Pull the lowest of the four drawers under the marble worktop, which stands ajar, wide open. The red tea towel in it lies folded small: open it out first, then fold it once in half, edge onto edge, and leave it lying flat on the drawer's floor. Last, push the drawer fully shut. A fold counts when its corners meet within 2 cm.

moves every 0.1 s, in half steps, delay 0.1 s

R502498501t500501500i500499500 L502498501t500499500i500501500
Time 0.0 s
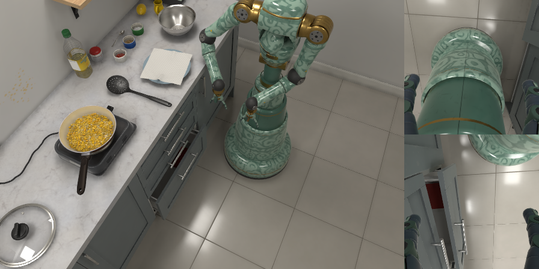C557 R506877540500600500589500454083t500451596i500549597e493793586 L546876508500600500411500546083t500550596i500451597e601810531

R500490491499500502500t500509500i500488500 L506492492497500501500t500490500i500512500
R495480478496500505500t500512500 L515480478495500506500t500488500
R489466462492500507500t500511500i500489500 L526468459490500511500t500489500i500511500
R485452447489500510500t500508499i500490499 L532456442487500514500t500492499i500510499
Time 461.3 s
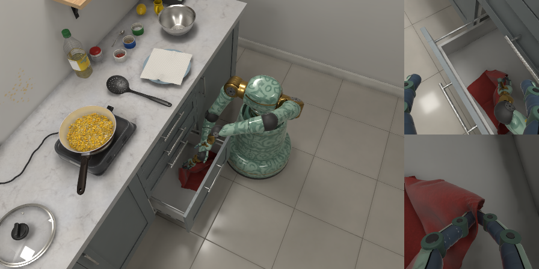C557 R450973491429570491440447559000t500499597i500505599e497915550 L480878461447580472453500588083t500548597i500452597e562822473

R513500495502492492500
R528502491504484482500
R537502487503478479500
R543504485499476479500
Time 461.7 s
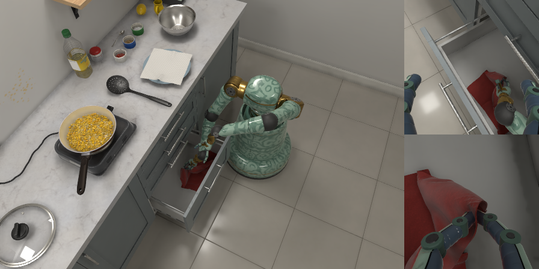C557 R455974489438577485429453552000t500499597i500505599e496915552 L480878461447580472453500588083t500548597i500452597e562822473

R546510482497476479500
R548514478497476479500e495496497
R546518473494474480500
R541524473493474481500
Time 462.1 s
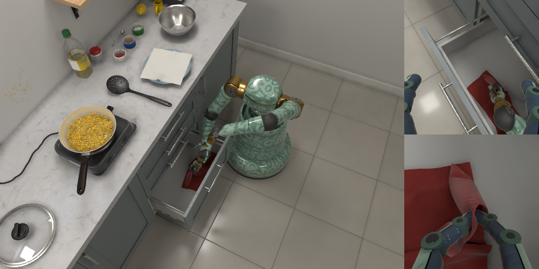C557 R466977484455585473414467538000t500498597i500504599e496914552 L480878461447580472453500588083t500548597i500452597e562822473

R537528478491476481500
R534530480489478481500
R530530483488482483500
R526528486489484486500
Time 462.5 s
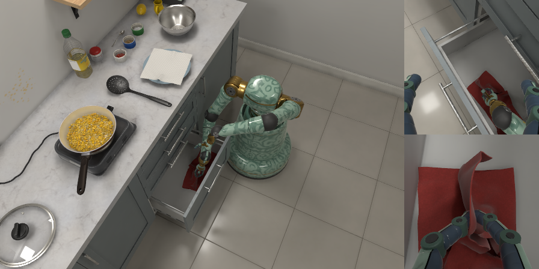C557 R473984479473588461405481525000t500498597i500505599e496914550 L480878461447580472453500588083t500548597i500452597e562822473

R518524491491486487500
R512518497493490488500
R507508499494496493500
hold
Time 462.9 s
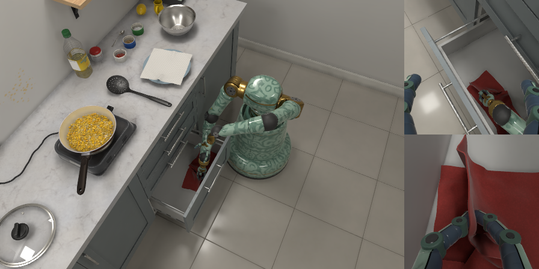C557 R476989478483587454402491519000t500498597i500505599e496914548 L480878461447580472453500588083t500548597i500452597e562822473

hold
hold
hold
hold
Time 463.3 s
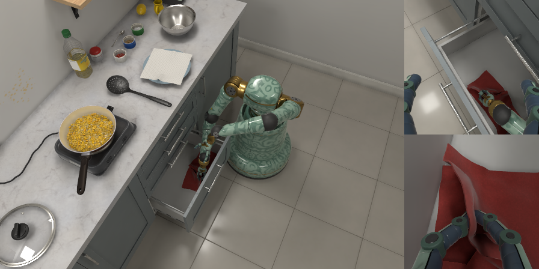C557 R476989478483587454402491519000t500498597i500505599e496914548 L480878461447580472453500588083t500548597i500452597e562822473

R505508504502504496500
R507518508503510493500
R509524509503512495500
R510526511502512496500
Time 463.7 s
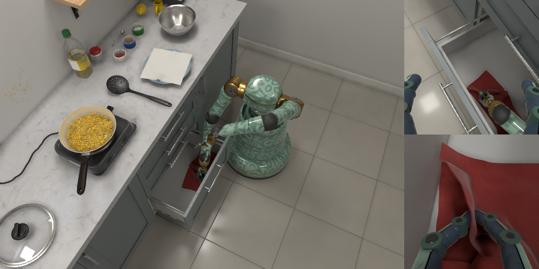C557 R477992479483588456403494524000t500498597i500505599e498915546 L480878461447580472453500588083t500548597i500452597e562822473

R510524511504512495500
R507520510504512495500
R505514509501510498500
R506508507
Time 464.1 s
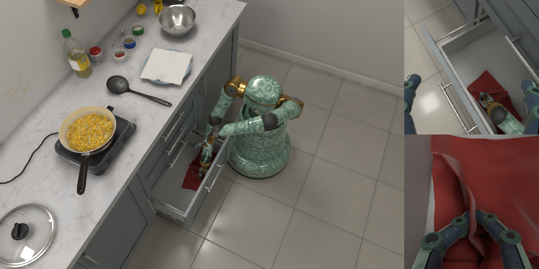C557 R479997481482590459405496532000t500498597i500505599e502916543 L480878461447580472453500588083t500548597i500452597e562822473

R503502504500502500500
hold
hold
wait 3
Re511504496
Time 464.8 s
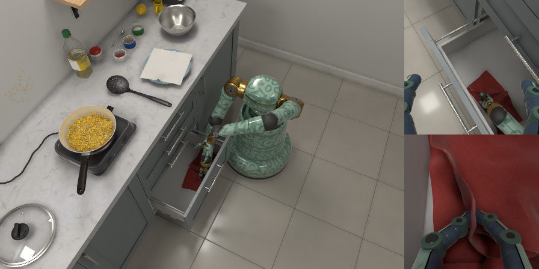C557 R479998481482590460406496533000t500498597i500505599e502916542 L480878461447580472453500588083t500548597i500452597e562822473

Re520508496
Re520508494
Re520506494
hold
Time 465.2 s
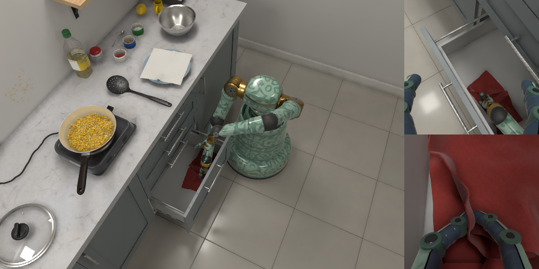C557 R479998481482590460406496533000t500497598i500505599e506918542 L480878461447580472453500588083t500548597i500452597e562822473

hold
R502496501500500500500
hold
hold
R503498499496502494500
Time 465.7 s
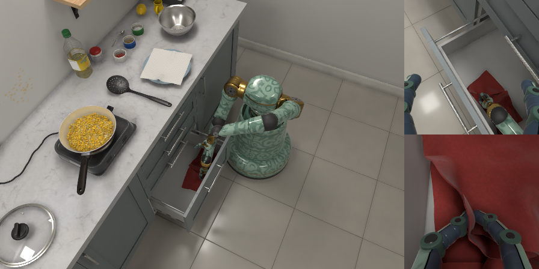C557 R479998481483590460406497533000t500497598i500505599e507918542 L480878461447580472453500588083t500548597i500452597e562822473

R506498496494504489500
R507496494492506483500t500511493i500481488
R509496495491508481500t500504496i500491494
R508494497490508480500t500490499i500508498
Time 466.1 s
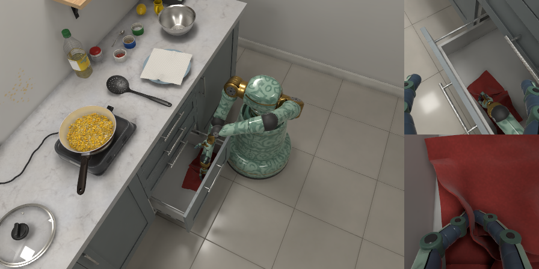C557 R481998480491589456408509537000t500496597i500505599e505917541 L480878461447580472453500588083t500548597i500452597e562822473

R507490499490508480500t500497499i500501498
R506480501491508482500t500486500i500512498
R505472503494508484500t500494500i500506500
R502460505497508488500t500490500i500511500
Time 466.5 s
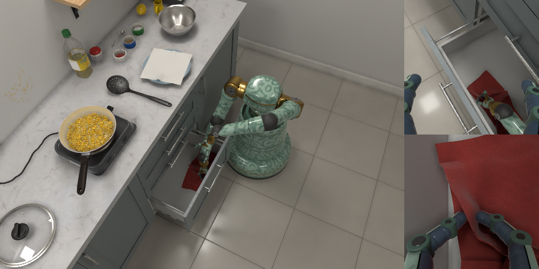C557 R482995480501587450412524541015t500486596i500512596e504917545 L480878461447580472453500588083t500548597i500452597e562822473

R499452511501508494500t500496500i500506500
R494446522506504505500t500494500i500507500
R486444531514500513500t500495500i500505500
R479452539520494518500t500494500i500506500
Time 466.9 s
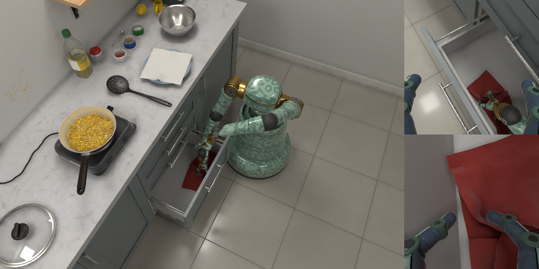C557 R480984484498589455413521545029t500480596i500519597e503918556 L480878461447580472453500588083t500548597i500452597e562822473

R476466542526490521500t500495500i500506500
R479480536524490520500t500494500i500506500
R483488527520492518500t500496500i500505500
R491494514512496512500
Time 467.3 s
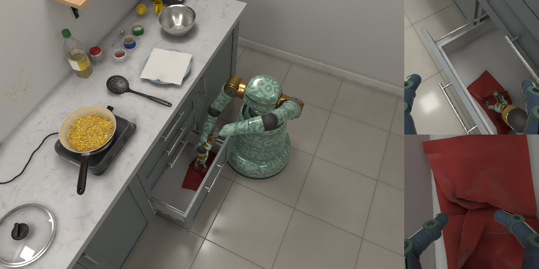C557 R475979492487594470409500541042t500473596i500526597e500916561 L480878461447580472453500588083t500548597i500452597e562823473

hold
hold
R507502512501510489500t500501500i500499500
R512506526501520478500t500506499i500491499
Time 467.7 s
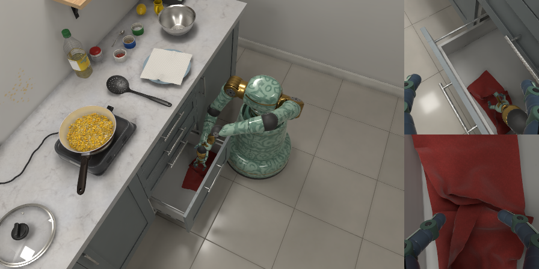C557 R475980494487595472410500543044t500473596i500527597e500916562 L480878461447580472453500588083t500548597i500452597e562823473

R517512534504526473500t500504500i500496500
R521518536504530473500t500505499i500493499
R526524539504530473500t500500501i500500501
R530526540506530474500t500505499i500492499
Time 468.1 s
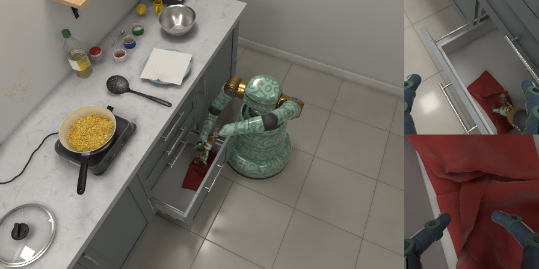C557 R479984502501597476423516561032t500478596i500521596e503917565 L480878461447580472453500588083t500548597i500452597e562822473

R529528538507530475500t500502501i500499501
R526530534509528476500t500505499i500493499
R524532529511526476500t500500501i500501501
R518532522509524480500
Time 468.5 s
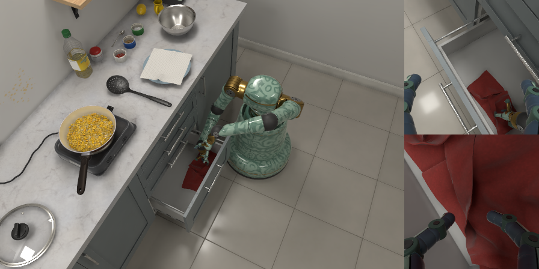C557 R485991509515597481441524577024t500481596i500516596e507918565 L480878461447580472453500588083t500548597i500452597e562823473

R511530510510524483500
R505528503509522485500i500502500
R506520496505514489500
R509512491501506494500
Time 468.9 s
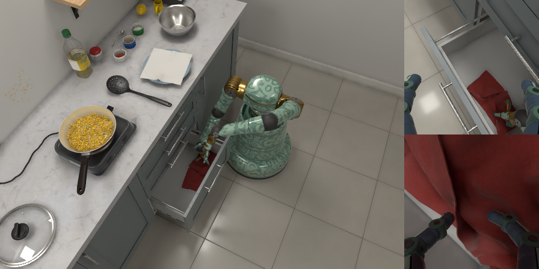C557 R487997510523596484456525587028t500480597i500519597e507919559 L480878461447580472453500588083t500548597i500452597e562823473

R509506485
R511502481
R512498479497500501500
R512496479496500503500
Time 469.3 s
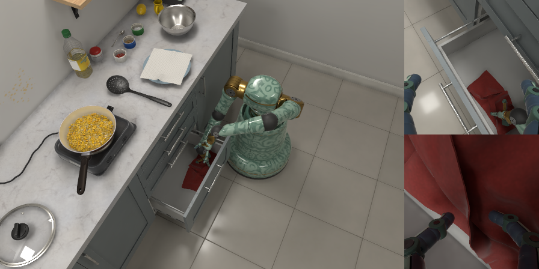C557 R489998506524596483458526587029t500480597i500519597e508919556 L480878461447580472453500588083t500548597i500452597e562823473

R512496484
R510498489
R505498494
hold
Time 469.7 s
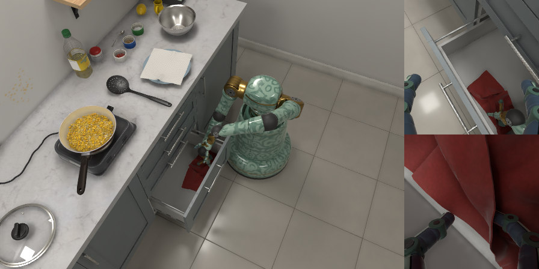C557 R491998504523596482457526586029t500480597i500519597e509920554 L480878461447580472453500588083t500548597i500452597e562823473

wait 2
R502498501t500504499i500495499
R502500501498500499500t500509498i500488497
R502500501t500503499i500496499
Rt500507498i500490497
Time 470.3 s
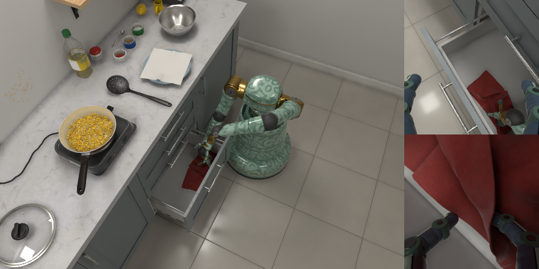C557 R491998503524595482457527586015t500486595i500512595e509920554 L480878461447580472453500588083t500548597i500452597e562823473

R501498503t500498501i500503502
Ri500502501
Rt500502500i500497500
Rt500501500i500501500
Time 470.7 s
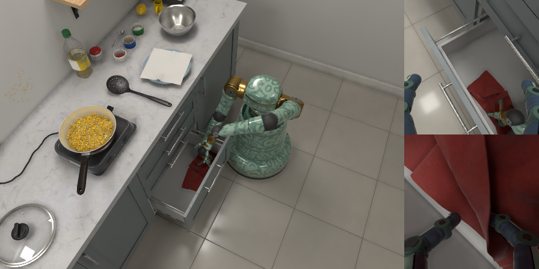C557 R491999504524595482457527586014t500487596i500511596e509920554 L480878461447580472453500588083t500548597i500452597e562823473

R499498502t500504499i500494499
R499500502t500502501i500500501
Rt500503499i500495499
R501498503t500501501i500501501
hold
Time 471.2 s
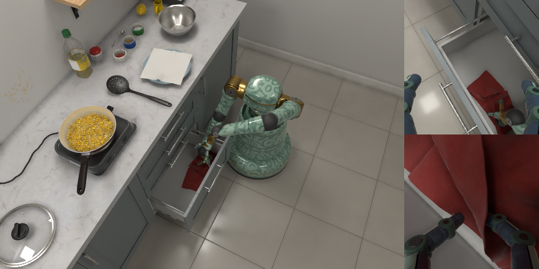C557 R491999504524595482457527586008t500490596i500509596e509920554 L480878461447580472453500588083t500548597i500452597e562823473

hold
Ri500500501
Rt500505498i500493497
Rt500503500i500497500
R501500503t500505498i500494497
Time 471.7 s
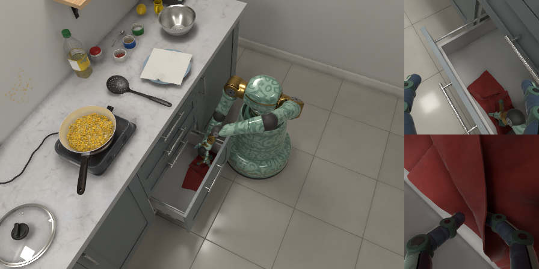C557 R491999504524595482457527586005t500492596i500507596e509920555 L480878461447580472453500588083t500548597i500452597e562823473

Rt500499501i500502501
R499498502t500504498i500494497
Rt500509496i500487494
Rt500512493i500483490
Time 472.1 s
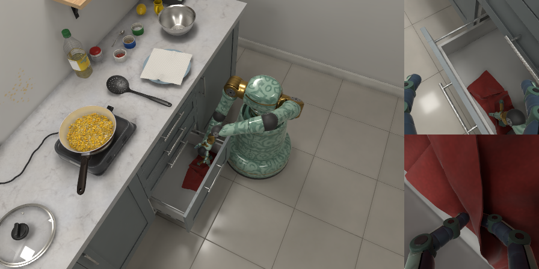C557 R491999505524595482457527586000t500494595i500505595e509920555 L480878461447580472453500588083t500548597i500452597e562823473

Ri500484491
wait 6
R501492503501500503500
R503486504
R505484504503500504500
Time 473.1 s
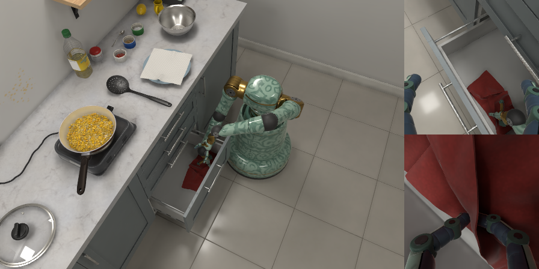C557 R491998505523596482457526586000t500494595i500505595e509920556 L480878461447580472453500588083t500548597i500452597e562823473

R505480504502500505500
R505478504502500505500
R503480504502500505500
R504488502
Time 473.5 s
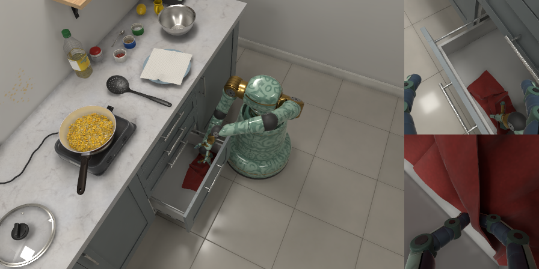C557 R492994506520597484456523587000t500494595i500505595e510920560 L480878461447580472453500588083t500548597i500452597e562823473

R502494501
hold
hold
hold
hold
hold
hold
hold
hold
hold
hold
hold
hold
hold
hold
hold
hold
hold
hold
hold
hold
hold
hold
hold
hold
hold
hold
hold
hold
hold
hold
hold
hold
hold
hold
hold
hold
hold
hold
hold
hold
Rt500511494
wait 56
R503494504503498499500
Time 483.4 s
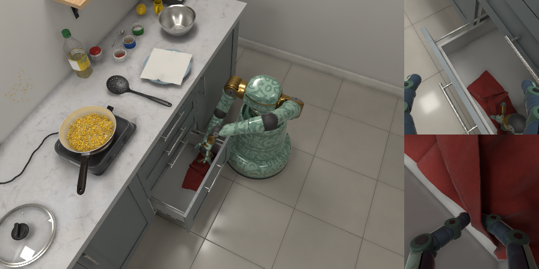C557 R492994506519597484456523587000t500494595i500505595e510920561 L480878461447580472453500588083t500548597i500452597e562823473

R506490507504494500500
R507490508506492501500
R507490508506494501500
R507488510504494500500
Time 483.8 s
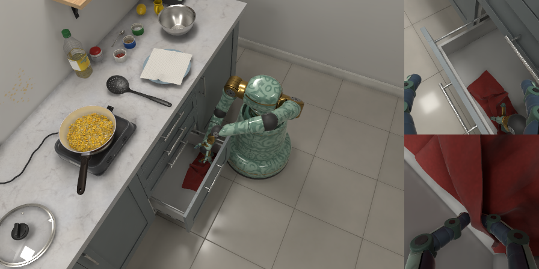C557 R493992507520597489452519586000t500494595i500505595e510920562 L480878461447580472453500588083t500548597i500452597e562823473

R507488510504492500500
R507488508504492500500
R507490508504494500500
R507490510504494500500
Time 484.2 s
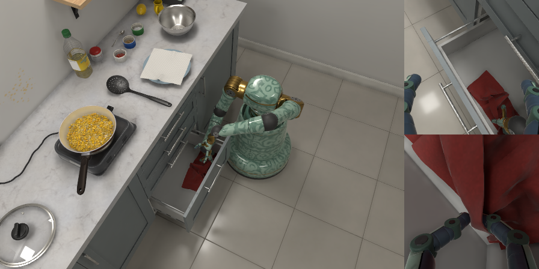C557 R494990509520598493448517584000t500494595i500505595e510920564 L480878461447580472453500588083t500548597i500452597e562823473

R507490510504494500500
R507488510504494502500
R507488510504494502500
R507488510504492500500
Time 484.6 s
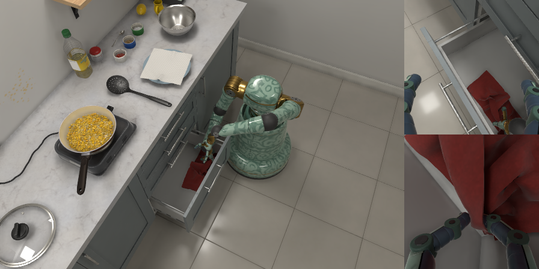C557 R496988512520598497444514582000t500494595i500505595e510919566 L480878461447580472453500588083t500548597i500452597e562823473

R507490510504492500500
R507490510503494499500
R507490510503494499500
R504492506502496501500
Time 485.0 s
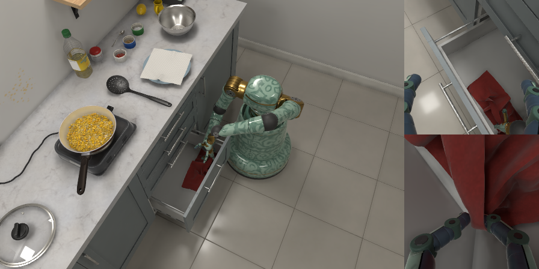C557 R497986514521598501440512579000t500494595i500505595e510919567 L480878461447580472453500588083t500548597i500452597e562823473

hold
hold
hold
hold
R502498501
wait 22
R505496504503498499500
R507494508504496497500
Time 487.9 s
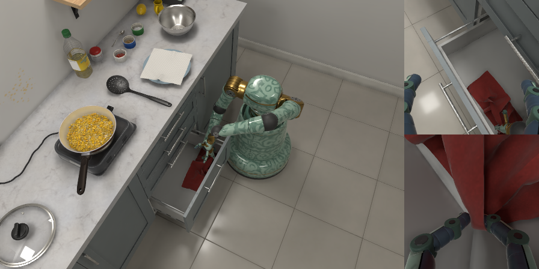C557 R497986514520598502439511578000t500494595i500505595e510919568 L480878461447580472453500588083t500548597i500452597e562823473

R509492509504494497500
R510494507504494497500
R510494507504494497500
R509494509504492497500
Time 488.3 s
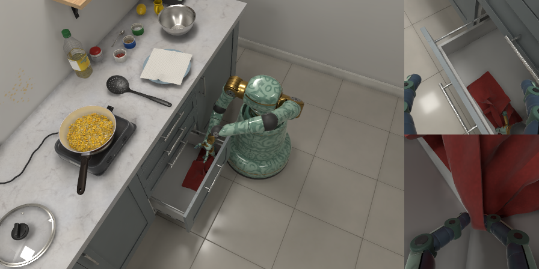C557 R499985516522597505436511576000t500494595i500505595e509919569 L480878461447580472453500588083t500548597i500452597e562823473

R507494508504492497500
R508494506502492496500
R508494506500492496500
R507496508503492495500
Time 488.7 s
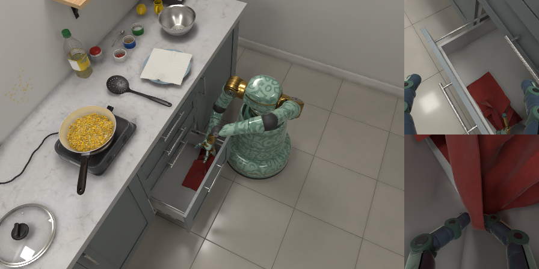C557 R501984517525597508432511572000t500494595i500505595e509918569 L480878461447580472453500588083t500548597i500452597e562823473

R505496504
R504496502500498500500
R502498501
hold
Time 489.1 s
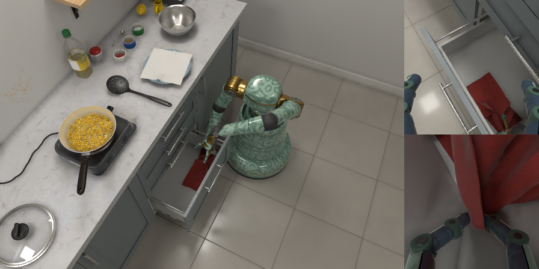C557 R501983518526596510430512570000t500494595i500505595e509918570 L480878461447580472453500588083t500548597i500452597e562823473

hold
R499492502498496504500
R496486505499492506500
R494486504498490508500e485494508
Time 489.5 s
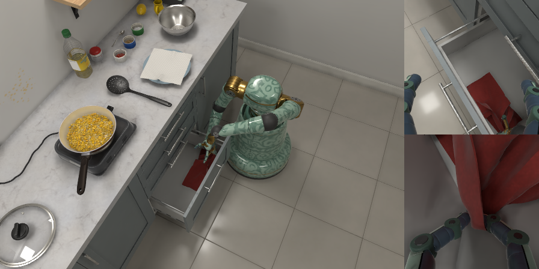C557 R501982519523597510428510568000t500494595i500505595e508918571 L480878461447580472453500588083t500548597i500452597e562823473

R494486504498490508500e485494508
R493486506500490509500e492494507
R493486506499490511500
R491486505499490511500
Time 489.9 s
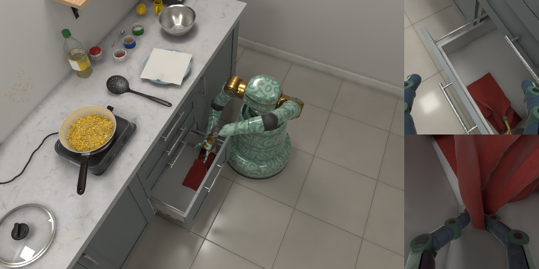C557 R499980519516598511422506562000t500494595i500505595e506916573 L480878461447580472453500588083t500548597i500452597e562822473

R490486507499488511500
R490486507499488511500
R491486505502490510500
R496490503502494505500
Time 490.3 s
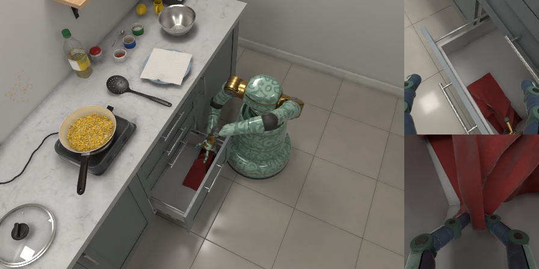C557 R497977521508599512417499556000t500494595i500505595e504915575 L480878461447580472453500588083t500548597i500452597e562823473

R499496502
hold
hold
R507508499500500496500
R512518499501500489500
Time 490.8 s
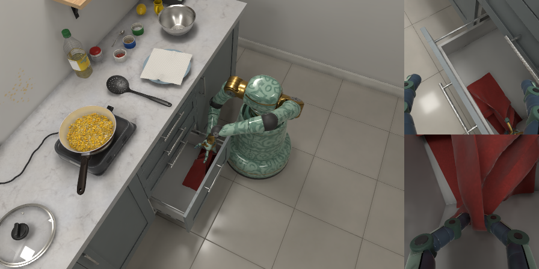C557 R496977521507599513416499555000t500494595i500505595e504915574 L480878461447580472453500588083t500548597i500452597e562823473

R514522498500500487500
R512522497500500487500
R511522496501500487500
R510524498503500488500
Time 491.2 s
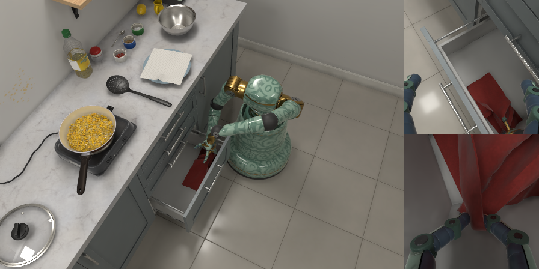C557 R499982520517598513417507555000t500494595i500505595e505917571 L480878461447580472453500588083t500548597i500452597e562823473

R510526498504500486500
R511528496506502487500
R506526496505502489500
R505524498504502491500
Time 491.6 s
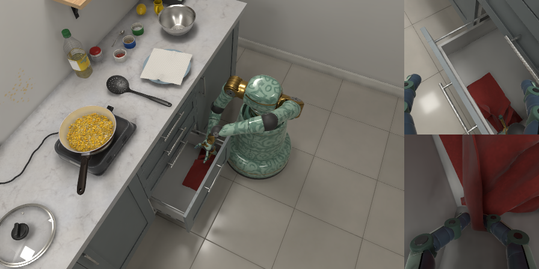C557 R501988519526595517418513556000t500494595i500505595e506918565 L480878461447580472453500588083t500548597i500452597e562823473

R504520497501504494500
R502518496499504497500
R501516494499504497500
R499516493
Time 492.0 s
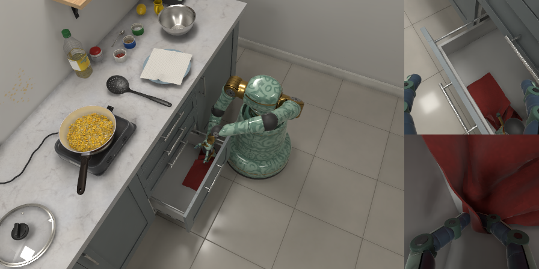C557 R502993519531594517420516558000t500494595i500505595e507919561 L480878461447580472453500588083t500548597i500452597e562822473

R495514491498502499500
R496510489497504501500
R499504493497502501500
hold
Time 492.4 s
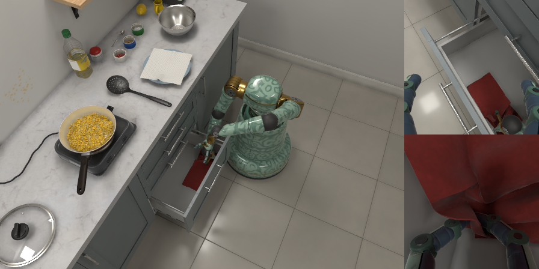C557 R501996517532594515422517560000t500494595i500505595e507919558 L480878461447580472453500588083t500548597i500452597e562822473

hold
R499498502
Rt500507497i500489495
R499498502t500499500i500500499
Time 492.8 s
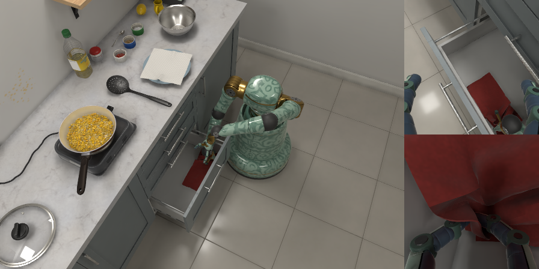C557 R501996517532594514421518559000t500494595i500505595e507919558 L480878461447580472453500588083t500548597i500452597e562822473

R497496501t500492501i500509502
R497494501t500489501i500513502
R499490502t500491501i500511502
R499480502499502502500t500492501i500509501
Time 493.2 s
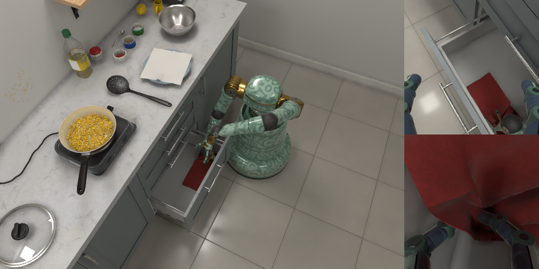C557 R500995517532594514421518559018t500485596i500514597e507919559 L480878461447580472453500588083t500548597i500452597e562822473

R499470502496502503500t500495500i500506500
R496460503495500506500t500495500i500505500
R493454501495498511500t500496500i500505500
R484454497491496515500t500495500i500505500
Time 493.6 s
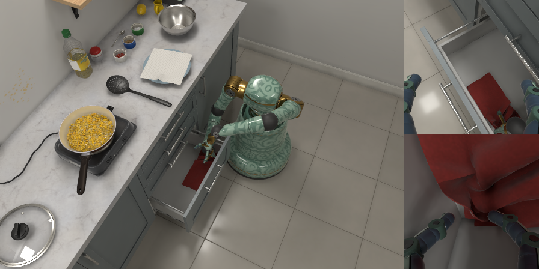C557 R499988517527596511421516559030t500479596i500520597e506918566 L480878461447580472453500588083t500548597i500452597e562822473

R473458492486494520500t500495500i500506500
R460468481484492524500t500495500i500506500
R452482471483490527500t500495500i500505500e478492499
R448496460482490529500t500495500i500505500
